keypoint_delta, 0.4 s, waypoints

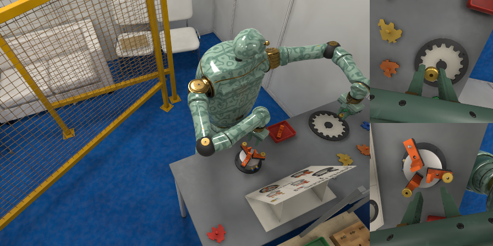R 307 1081 713, 1 100 0, -69 1 73, 35. L 792 1039 836, 0 100 1, -39 0 92, 25. Base. Camera 2093, -4 79 62, 100 5 0

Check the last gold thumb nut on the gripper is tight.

R469539525505501508490500491 L501499501503501489494501509 B500500499
